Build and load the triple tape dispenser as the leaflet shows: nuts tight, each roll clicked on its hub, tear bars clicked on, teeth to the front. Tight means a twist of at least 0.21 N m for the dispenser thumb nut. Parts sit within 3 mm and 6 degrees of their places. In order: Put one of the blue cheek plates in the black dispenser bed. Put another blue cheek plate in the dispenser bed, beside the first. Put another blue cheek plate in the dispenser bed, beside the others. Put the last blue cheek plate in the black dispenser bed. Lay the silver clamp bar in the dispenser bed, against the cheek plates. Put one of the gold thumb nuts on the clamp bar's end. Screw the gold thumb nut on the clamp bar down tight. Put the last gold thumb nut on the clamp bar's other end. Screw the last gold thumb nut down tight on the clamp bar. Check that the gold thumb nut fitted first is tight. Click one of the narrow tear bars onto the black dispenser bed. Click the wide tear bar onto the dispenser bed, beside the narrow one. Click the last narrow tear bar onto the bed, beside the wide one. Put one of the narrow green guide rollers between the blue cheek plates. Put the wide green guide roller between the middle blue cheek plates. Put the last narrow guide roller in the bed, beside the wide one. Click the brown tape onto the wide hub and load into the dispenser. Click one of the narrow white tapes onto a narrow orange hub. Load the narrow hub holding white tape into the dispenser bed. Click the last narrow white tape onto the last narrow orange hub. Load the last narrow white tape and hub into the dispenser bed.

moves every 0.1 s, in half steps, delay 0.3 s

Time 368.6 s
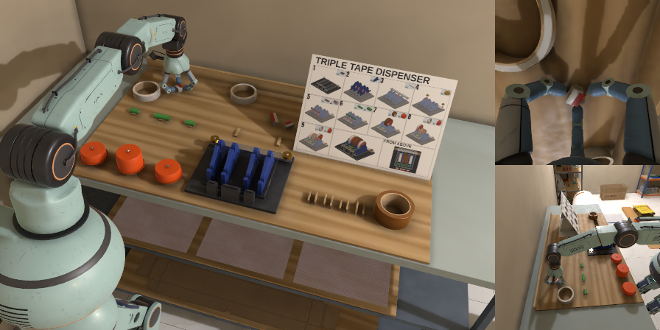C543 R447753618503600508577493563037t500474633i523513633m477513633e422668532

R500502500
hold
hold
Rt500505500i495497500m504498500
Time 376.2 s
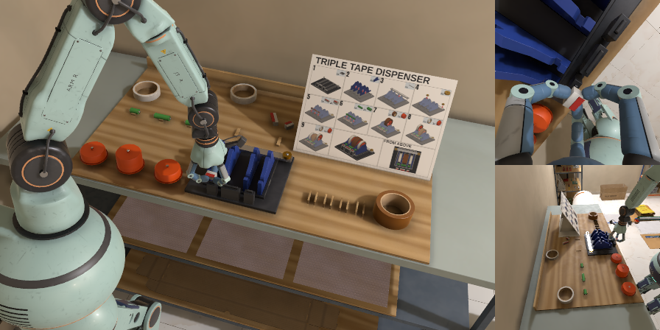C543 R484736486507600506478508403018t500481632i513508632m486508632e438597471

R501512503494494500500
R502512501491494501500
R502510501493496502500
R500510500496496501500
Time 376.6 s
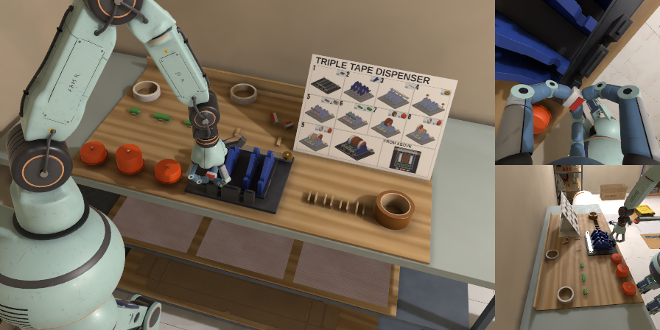C543 R484737486506600504480505402018t500481632i513508632m486508632e439598472

R500506500496496501500
R500502500
hold
hold
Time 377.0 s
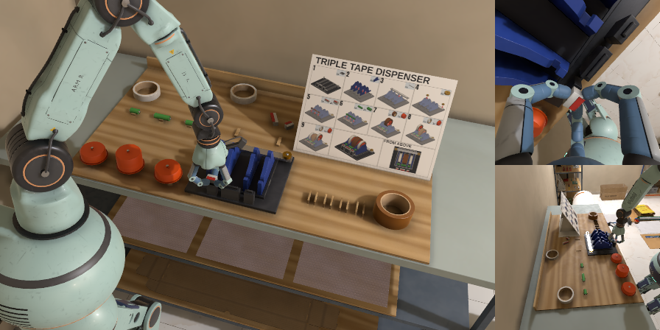C543 R484740486506600499484500401018t500481632i513508632m486508632e441600474

hold
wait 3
R498502499i497495497m501497499
R496502499
Rt500505497
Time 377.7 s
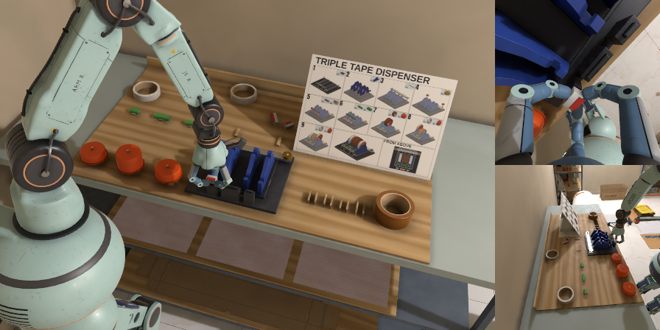C543 R484740486505600498485499401018t500481632i513508632m486508632e441600475

Rt500506497i496495497m502496498
Rt500507497i495494497m503496498
Ri495494496m503496497
Rt500506497
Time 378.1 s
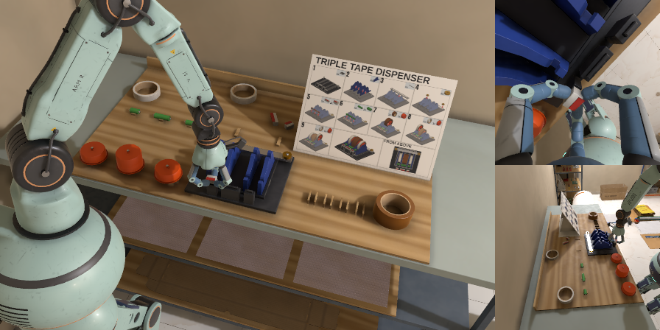C543 R484740486506600498485499401018t500481632i513508631m486508632e441600475

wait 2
R496502499
R496504499
hold
R498506499
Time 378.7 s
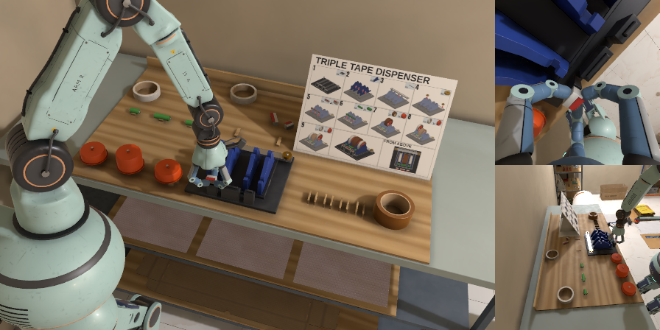C543 R484740486506600498485499401018t500481632i513507631m486507632e441600475

hold
R496504499
hold
hold
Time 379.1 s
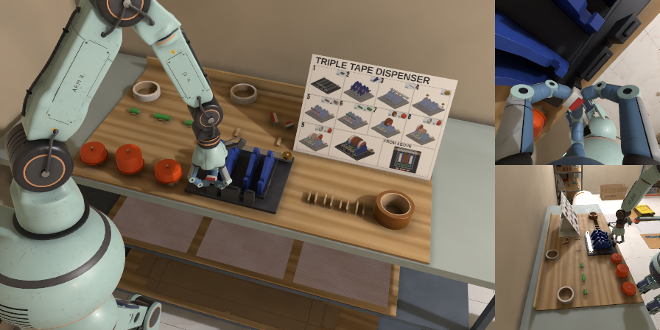C543 R484740486506600498485499401018t500480632i513507631m486507632e442600475

Ri496494497m502496498
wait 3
R498502499
hold
hold
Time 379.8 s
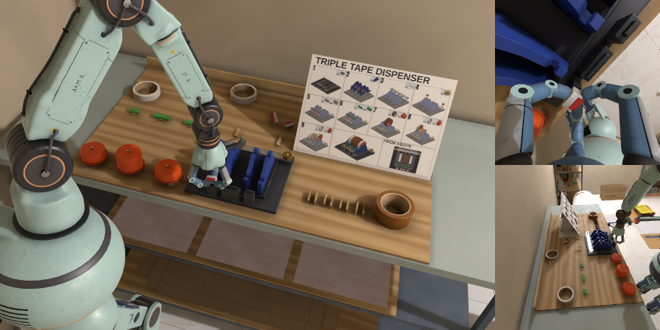C543 R484740486506600498485499401018t500480632i513507631m486507631e442600475

hold
hold
R496504499
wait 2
R498504499t500511494i492492495m505492495
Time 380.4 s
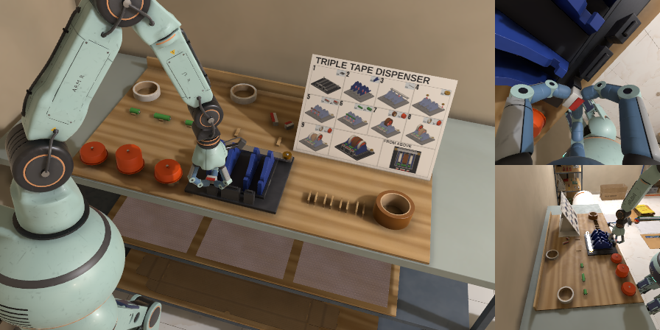C543 R484740486506600498485499401018t500480632i513507631m486507631e442600475

R498506499t500512493i491491493m508491493
R499508502i490490493
Rt500511494
Rm507491493
R498504499
R499506502
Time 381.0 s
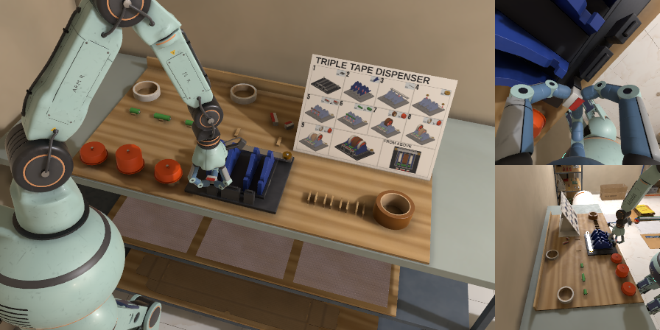C543 R484741486506600498485499401017t500480632i513507631m487507631e442601475

R499506502
R497506501t500512493i491490492m505491495
R497506501
R497508501
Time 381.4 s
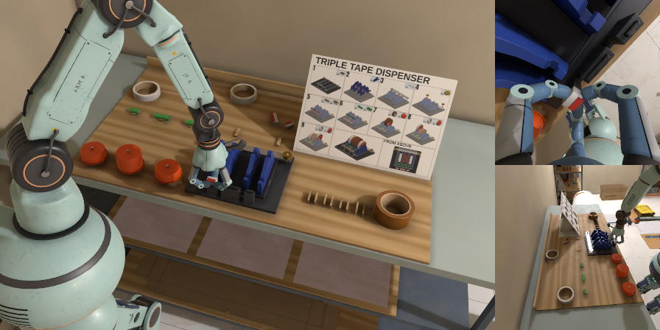C543 R484741486505600498485499401017t500480632i513507632m488507631e442601475

hold
hold
hold
R497510501
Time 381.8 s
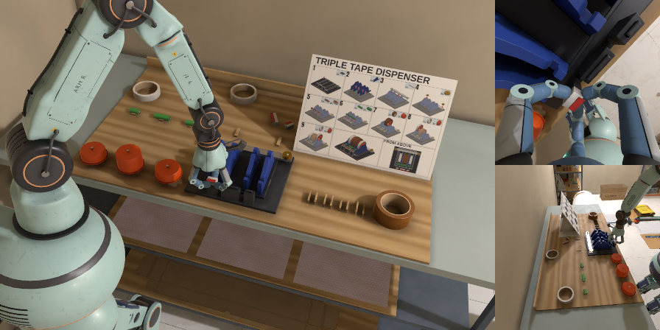C543 R484741486505600499485500401017t500480632i513507632m488507631e443601475

Rt500511493m504491495
R497508501
hold
Ri491489492m503490496
hold
hold
hold
R499502502
R499504502
hold
R499502502m502490496
hold
R499500502
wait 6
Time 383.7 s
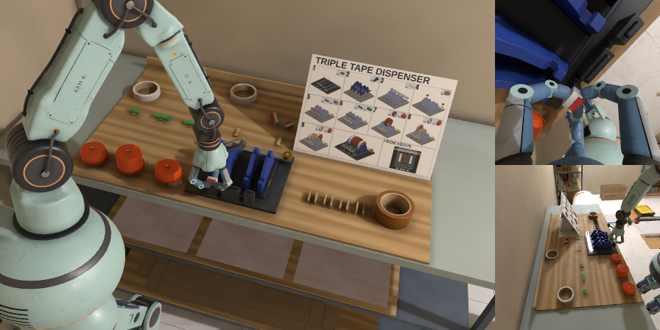C543 R484741486505600498485499401017t500480632i513506631m488507631e443601475

hold
R499498502
hold
Rt500512492
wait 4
R499500502t500506497i495494496m501496499
Rt500501500i499500500m501500500
R499502502t500498500i502501500m498501500
Rt500495500i504502500m496502500
Rt500491501i509504500m490505500
Rt500493500i510505500m489506501
Rt500498500i507504500m493504501
Ri503502501
hold
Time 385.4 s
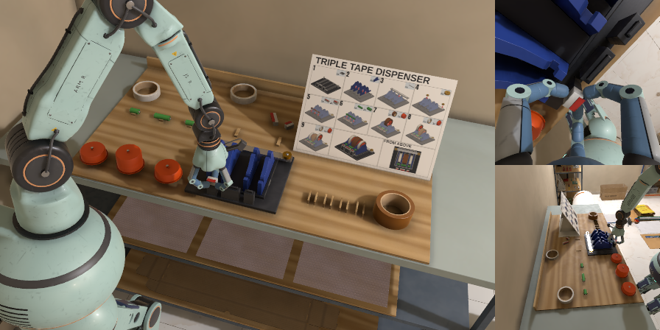C543 R484742486505600498485499401025t500476632i516509632m484509631e443601475

hold
R503486499i499500500
R503472499
R500460500500498500500
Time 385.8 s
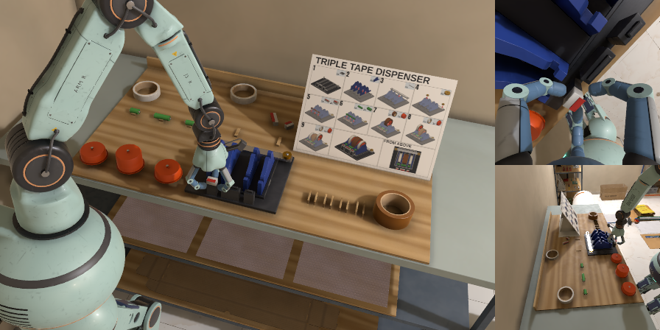C543 R484742486505600498485499401037t500473632i523513633m477513632e443601475

R502452501501494503500
R506450502501488504500
R511450506501482504500
R513452506501480504500
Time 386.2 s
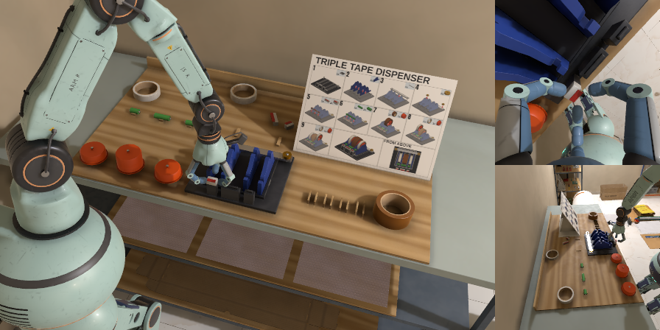C543 R484735486505600498486499401037t500473632i523513633m477513632e439598473

R513454506500480506500
R509464505500484506500
R508476503501490503500
R504490501
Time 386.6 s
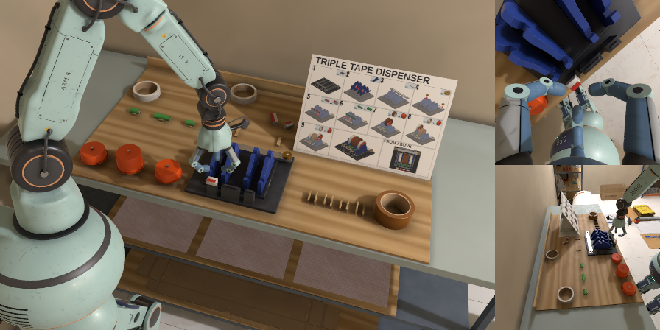C543 R487724487502600500499500400037t500473632i523513633m477513632e433594470

hold
R500500500
hold
hold
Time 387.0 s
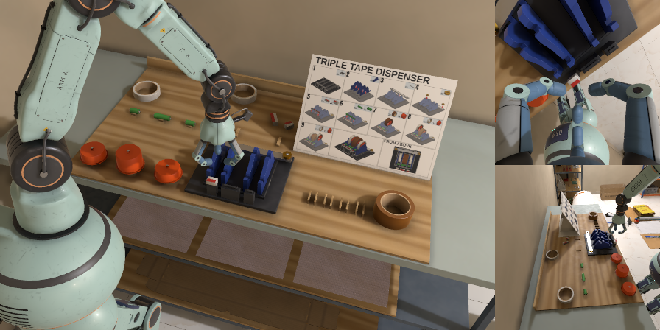C543 R488720488500600500506500400037t500473632i523513633m477513632e432593468

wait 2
B500499500
B500495500
B500489500
B500483500
B501478500
B501473500
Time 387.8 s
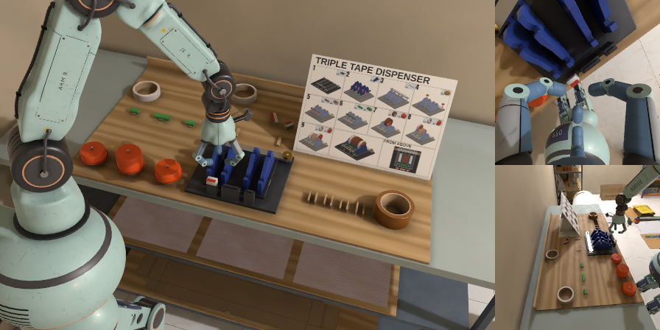C543 R489719487500600500506500400037t500473632i523513633m477513632e432593468

B501469500
B500467501
B500466501
B501465500
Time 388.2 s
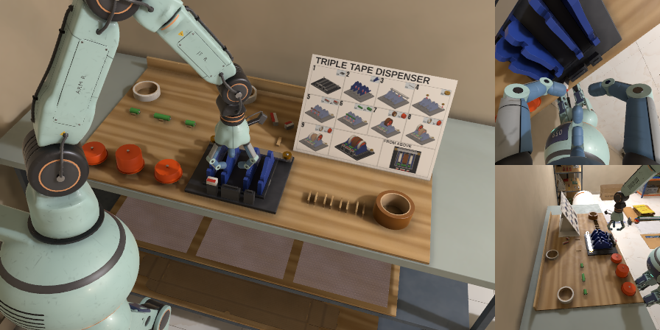C543 R499719484500600500506500400037t500473632i523513633m477513632e441593465

B501464500
B501465500
B501468500
B501471500
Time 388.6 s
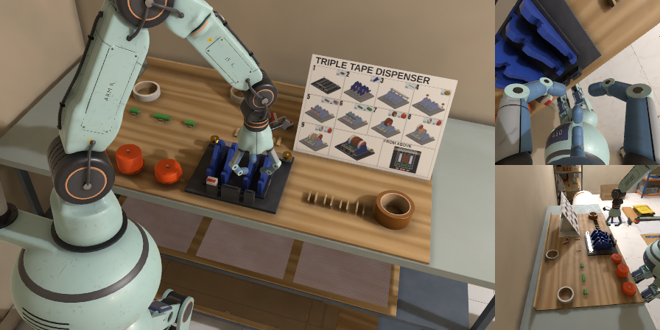C543 R513719480500600500506500400037t500473632i523513633m477513632e455593461

B500475500
B500480500
B500484501
B500490501
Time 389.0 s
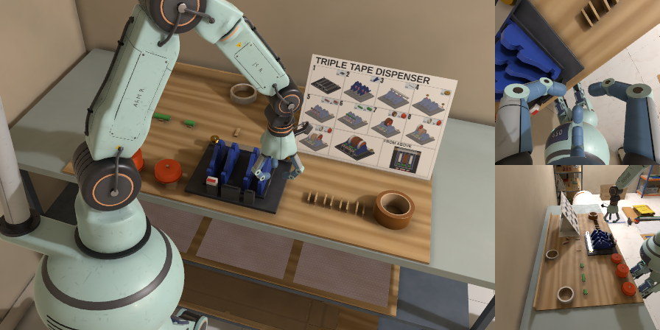C543 R527720476500600500506500400037t500473632i523513633m477513632e469593456

B500495500
hold
hold
hold
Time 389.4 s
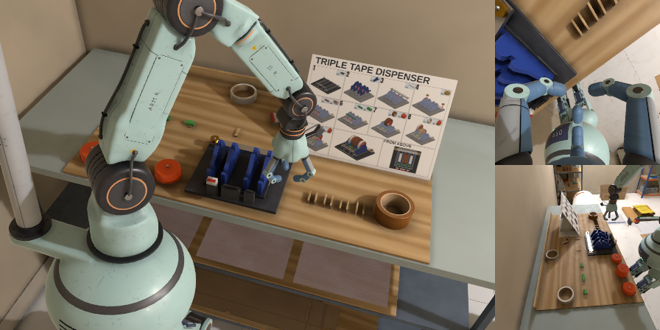C543 R533720474500600500506500400037t500473632i523513633m477513632e476593454

hold
R500500506500492500500
R498500512500482500500
R495500520500472500500
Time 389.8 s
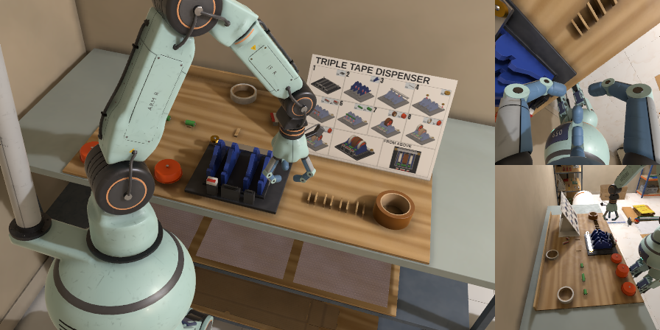C543 R532720474500600500506500400037t500473632i523513633m477513632e476593454

R494500523500466500500
R493502525500462500500
R496502524500462500500
R496502524500464500500
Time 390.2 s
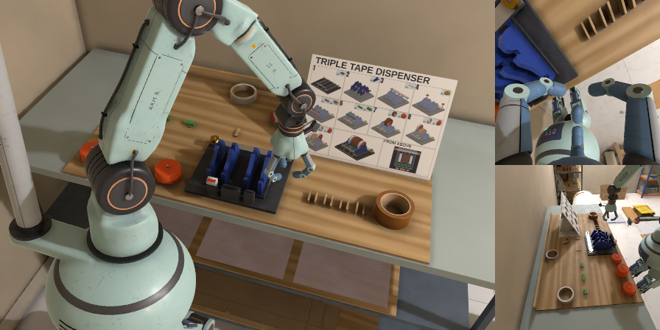C543 R532719477500600500522500402037t500473632i523513633m477513632e476593455

R496500524500464500500
R496500524500464500500
R496500524500462500500
R493500525501462503500
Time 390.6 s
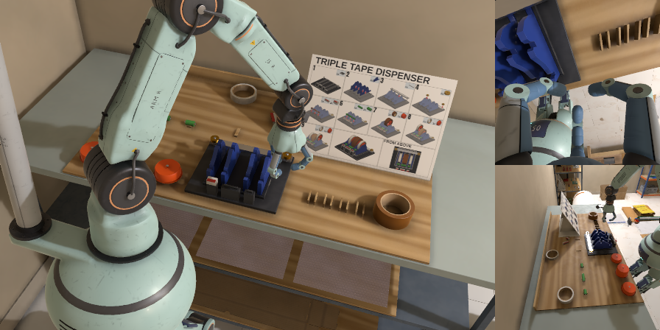C543 R531720483500600500548500412037t500473632i523513633m477513632e476594457

R492500525501464503500
R493500525500464500500
R495500526500462500500
R496500524500464500500
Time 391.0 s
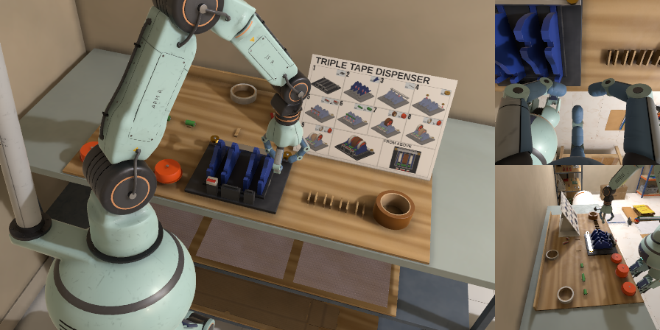C543 R530720488499600500571500429037t500473632i523513633m477513632e476594459

R496502524500464500500
R494502523500464500500
R494500523500464500500
R493500525502464501500
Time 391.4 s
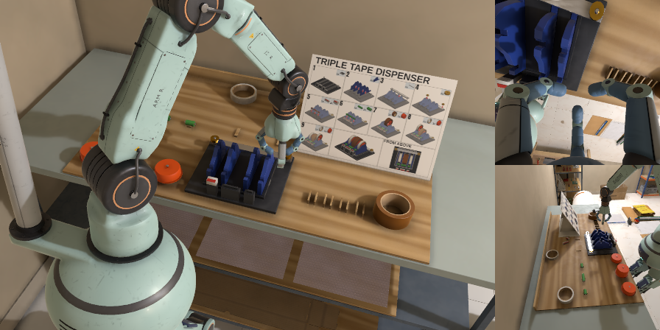C543 R529720494500600500588500452037t500473632i523513633m477513632e476595461

R493502525502462501500
R495502526500462500500
R495502526500464500500
R495502526500464500500
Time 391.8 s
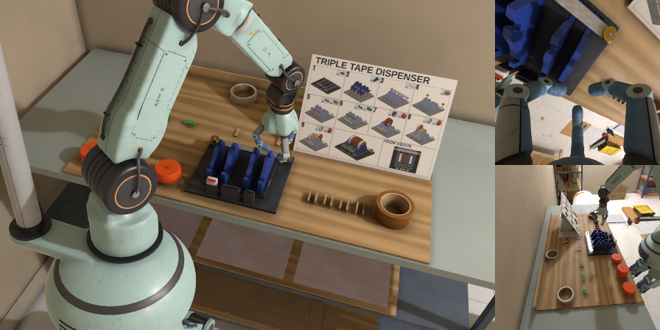C543 R527720499500600500598500478037t500473632i523513633m477513632e476596463

R496502524500464500500
R496500524500464500500
R495500526500464500500
R497502527500464500500
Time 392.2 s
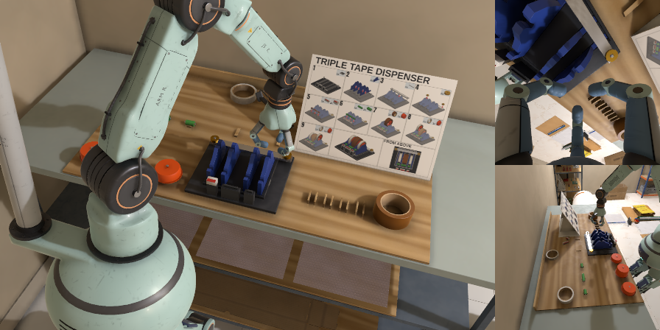C543 R526721505500600499600500507037t500473632i523513633m477513632e476597466

R497504527500462500500
R496502524502462501500
R495502526502462501500
R496502524500464500500
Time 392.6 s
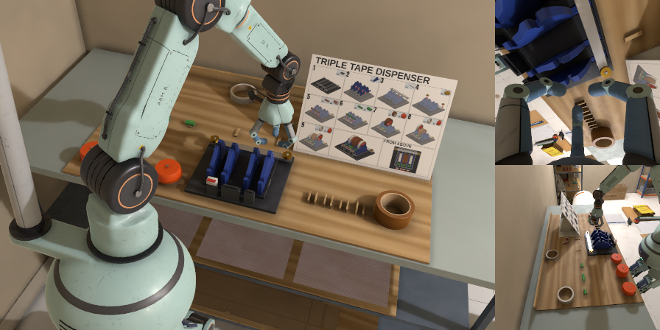C543 R525721511500600499594500534037t500473632i523513633m477513632e476599469

R496502524500464500500
R498502525500464500500
R496502524500464500500
R495502526500464500500
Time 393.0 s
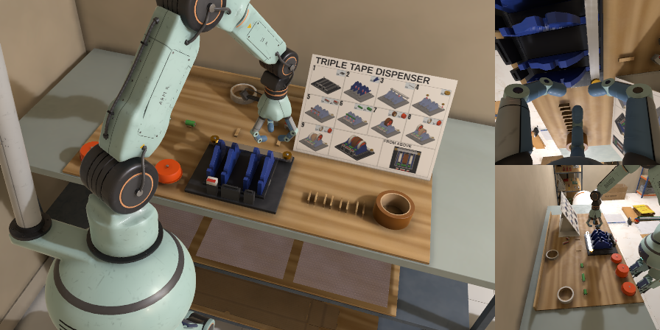C543 R524721516500600500580500559037t500473632i523513633m477513632e476600471

R496502524500464500500
R496504524500464500500
R496504524500462500500
R496502524502464501500
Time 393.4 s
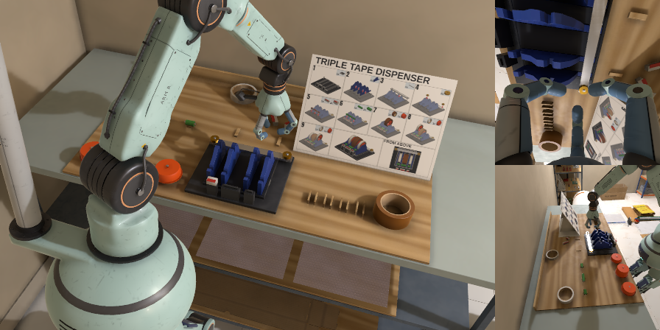C543 R523722522500600499561500579037t500473632i523513633m477513632e477602474

R496502524502464501500
R495504526500462500500
R495504526500464500500
R497502527500464500500
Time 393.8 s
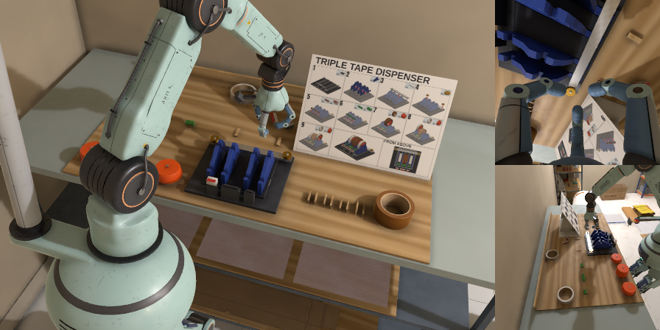C543 R522722527500600500536500593037t500473632i523513633m477513632e477604477

R499502527500462500500
R499504527500462500500
R499504527500464500500
R499504527500464500500
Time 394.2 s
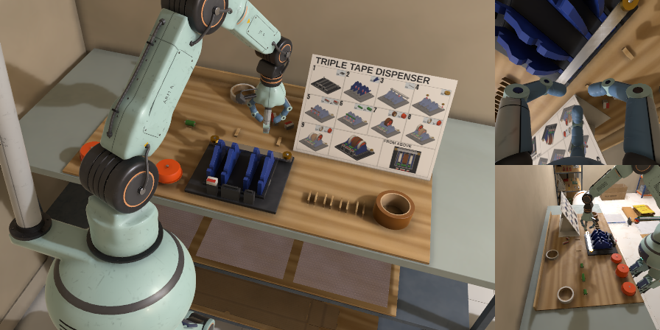C543 R521723533500600500509500600037t500473632i523513633m477513632e477606480

R499506527502464501500
R501508528502464501500
R504508527500464500500
R505508527500464500500
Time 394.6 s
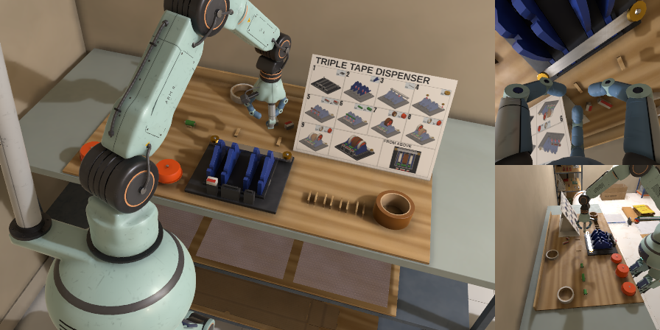C543 R521724539500600499480501598037t500473632i523513633m477513632e478609483

R505510529500464500500
R505512529500462500500
R505510527500462500500
R505510529502464501500
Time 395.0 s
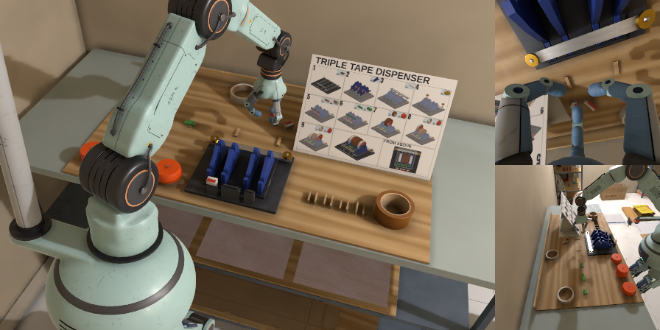C543 R522726545500600500454500589037t500473632i523513633m477513632e479613487

R502508530503464499500
R503508528501464498500
R505508529500464500500
R507510530500464500500
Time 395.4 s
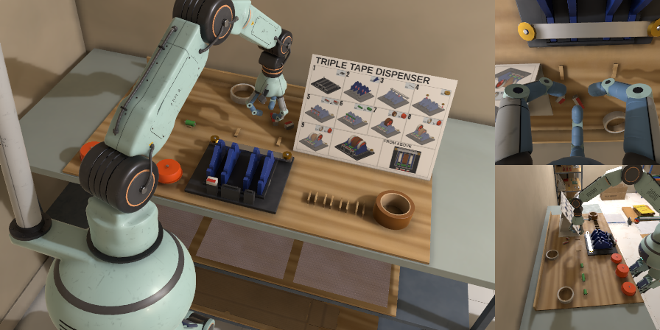C543 R523728551500600500431500572037t500473632i523513633m477513632e481619491

R505512529500462500500
R504512531502462501500
R506512532502464501500
R507514534500464500500
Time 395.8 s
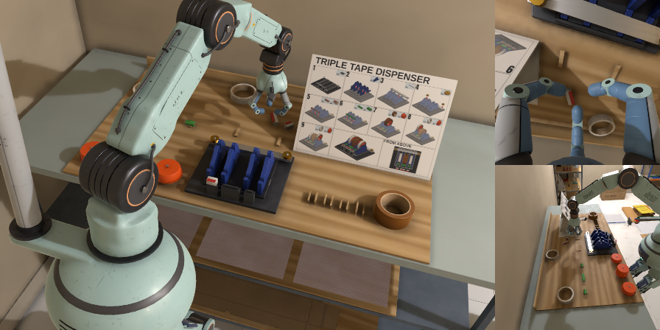C543 R524730557500600499413500550037t500473632i523513633m477513632e482624494

R507520536501464498500
R507524534501464498500
R510530533502464501500
R511542536502466501500
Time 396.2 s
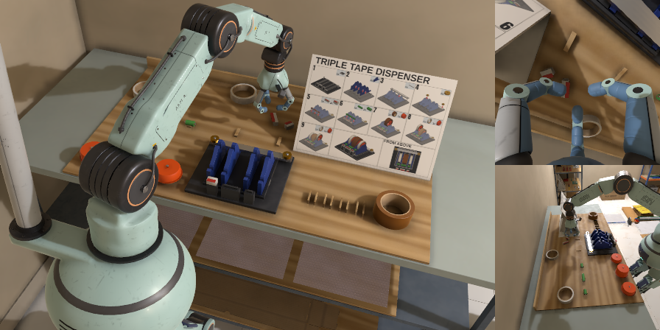C543 R525733564500600499403500524037t500473632i523513633m477513632e483631499

R510554537500468500500
R508546526500478500500
R504530512
R501512503
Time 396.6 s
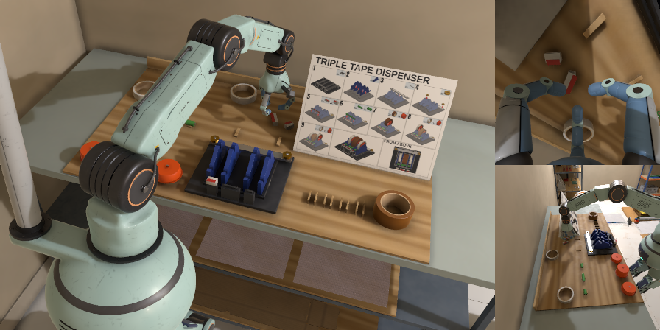C543 R527741572500600500400500497037t500473632i523513633m477513632e485643504

hold
R500500500
hold
hold
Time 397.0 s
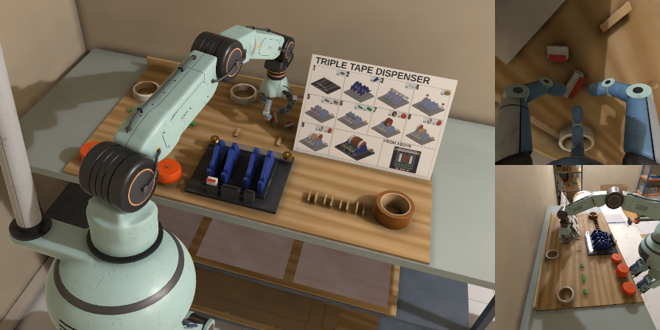C543 R528747574500600500400500490037t500473632i523513633m477513632e486652506

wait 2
R501506503500498500500t500497501i503502500m497502501
R501510503501496498500
R501516503501496498500i503502500
R501518503501496498500
R502520501500496500500t500499500m499500500
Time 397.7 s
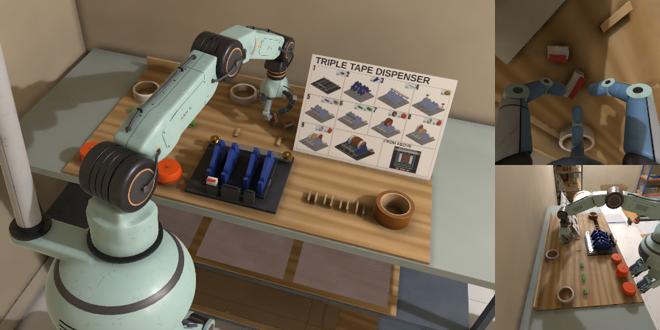C543 R528747575500600500401500490038t500473632i523513633m477513632e487653506

R500518500
R500514500
R500508500
R500504500
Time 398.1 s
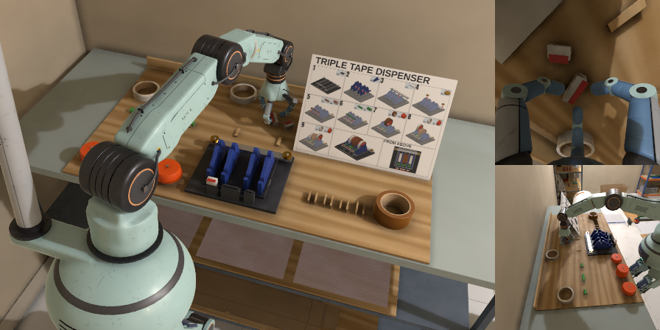C543 R529751575501600500401501487043t500471633i526515633m475515633e487655507

hold
hold
hold
R500504500
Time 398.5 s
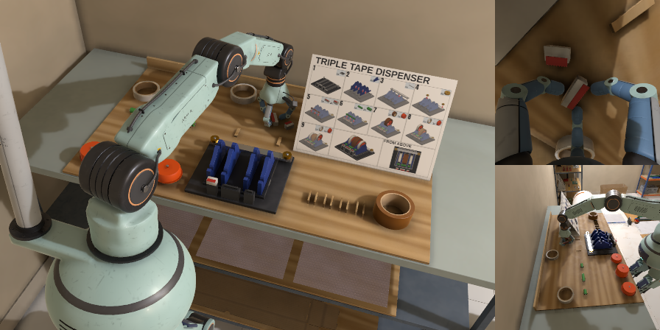C543 R529753575500600500401500487044t500470633i526515633m474515633e487656507

R501508498502502501500
R499508497
R499506497
R500504500
R500502500
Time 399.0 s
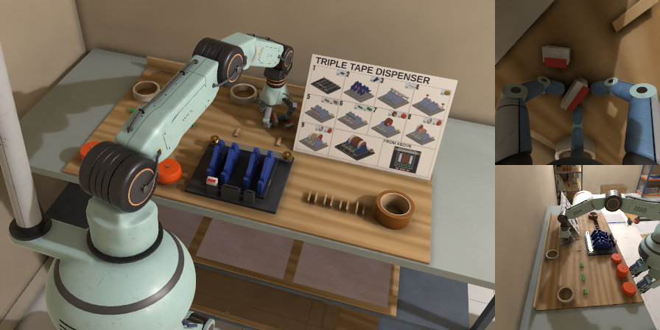C543 R529754575500600501401500487044t500470633i526515633m474515633e487657507

hold
hold
Rt500506500i496497500m505498500
hold
Rt500506500i496497500m505497500
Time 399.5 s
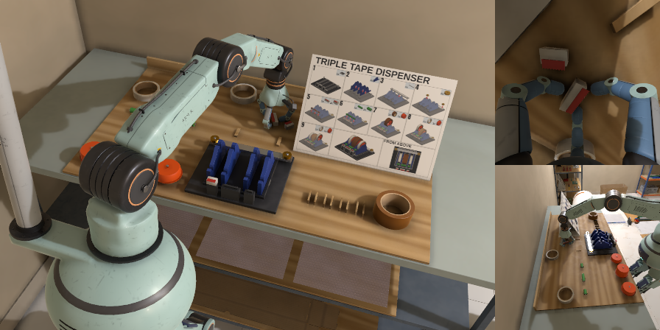C543 R529755575500600501401500487044t500470633i526515633m474515633e487656507

Rt500504500i495498500m505497500
Ri495498500m505497500
Rt500503500i495498500m505497500
Rt500503500i496497500m505497500
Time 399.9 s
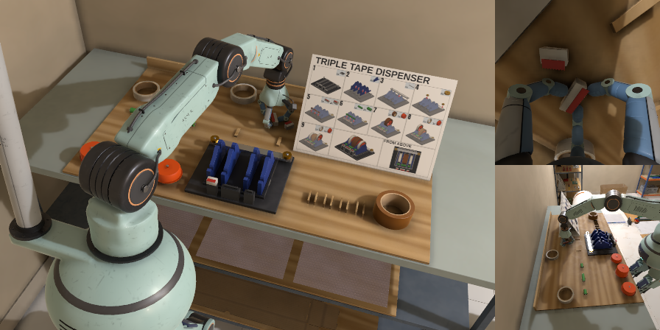C543 R529755575500600501401500487033t500476633i522512633m479512633e487656507

Rt500504500i496497500m505497500
Rt500499500i496497500m505497500
Ri495497499m500500499
Ri495497499
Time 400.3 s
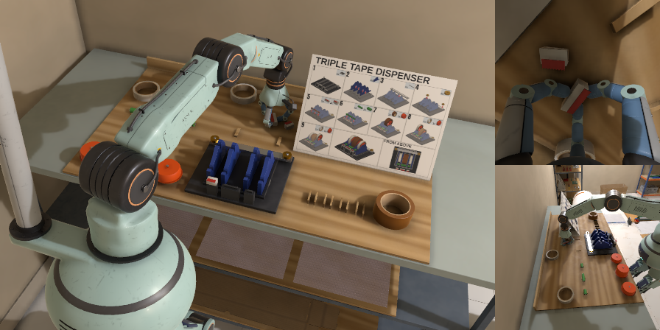C543 R529755575500600501401500487023t500479633i517510633m484509633e487656507

Rt500503499i499499499m503498498
Rt500506497i498498498m506496497
Rt500507496i496497496m508495495
Rt500506497m506496496
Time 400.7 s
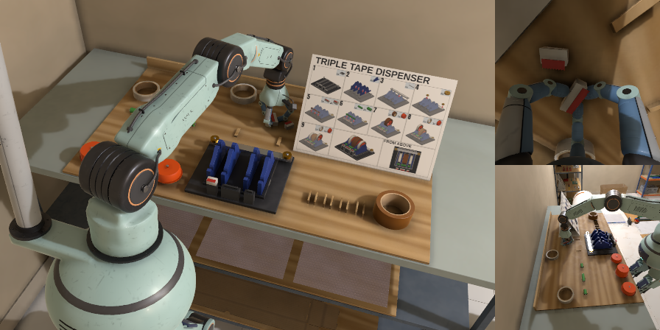C543 R529755575500600501401500487021t500478633i513508633m485509633e487656507

Ri495496497m505495497
hold
R500498500i497496498
R499484502
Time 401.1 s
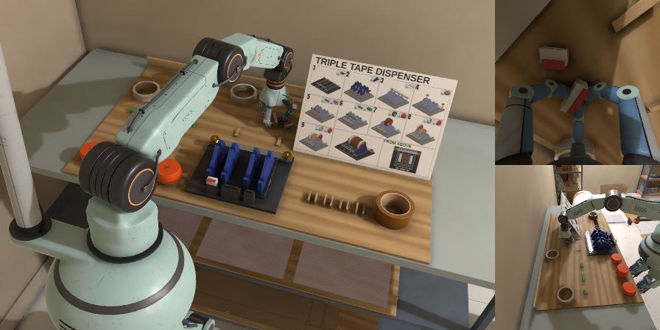C543 R529755575500600501401500487016t500480632i512508632m489508631e487656507

R499468502
R498462499500508500500
R497468497500518500500i498495498m503494497
R494470492500528500500
